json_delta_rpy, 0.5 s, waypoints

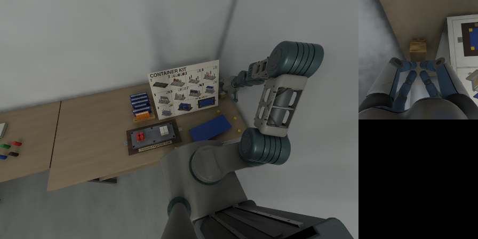R 509 -331 76, 52 -6 -85, 67 64 37, 18, tips 0 -18 157, 19 0 158, 0 18 157, -18 0 158. Base. Head -17 62. Camera 1 144 786, 45 -14 -88, -29 -96 0

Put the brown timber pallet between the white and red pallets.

{"arm": {"position": {"x": 6.3, "y": 0.2, "z": -6.0}, "thumb": {"thumb_x": 0.0, "thumb_y": -0.4, "thumb_z": 0.1}, "index": {"index_x": -0.6, "index_y": 0.0, "index_z": 0.3}, "middle": {"middle_x": 0.0, "middle_y": -0.4, "middle_z": 0.5}, "ring": {"ring_x": -0.5, "ring_y": 0.0, "ring_z": 0.3}}, "base": {"forward": 0.1, "left": 0.0, "turn_left": 0.0}, "head": {"pan": 0.2, "tilt": 0.0}}
